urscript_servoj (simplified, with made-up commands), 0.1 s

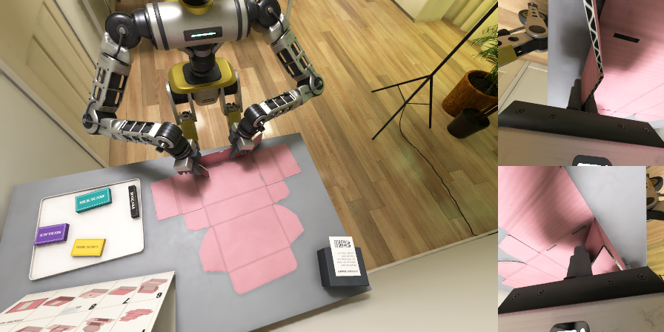R joints 31 37 -45 117 51 -90 -15, 393 -120 56, 16 25 -96, -94 34 -6, 0. L joints 41 35 -69 117 55 -73 -16, 340 23 34, 6 -42 -91, 100 6 4, 3. Torso joints 392. Base. Camera 799 -104 801, -44 20 -87, 31 95 6
right: servoj([0.5353, 0.6491, -0.7919, 2.0397, 0.8861, -1.5759, -0.2704])
right: rq_move(255)
left: servoj([0.7175, 0.6106, -1.2059, 2.0365, 0.9684, -1.2686, -0.2790])
left: rq_move(249)
set_torso([0.392])
set_base([0.000, 0.000, 0.0000])

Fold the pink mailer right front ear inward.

right: servoj([0.5327, 0.5797, -0.8432, 2.0867, 0.8008, -1.6504, -0.1175])
left: servoj([0.7192, 0.6092, -1.2065, 2.0335, 0.9729, -1.2675, -0.2854])
left: rq_move(255)
set_base([0.000, 0.000, -0.0004])
